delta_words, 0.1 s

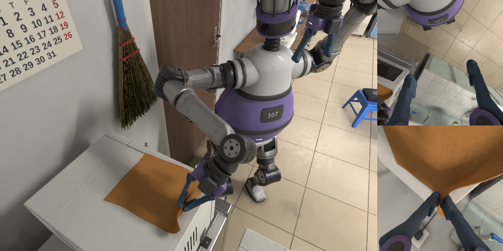R -29 570 304, -64 73 -26, 75 50 -44, 2. L 381 356 690, 0 100 0, 97 0 25, 100. Camera 1738, -2 69 73, 100 3 0

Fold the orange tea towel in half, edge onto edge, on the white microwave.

R left 3 up 2 away 2 tipnear 1 tipright 1 close 2 L right 0
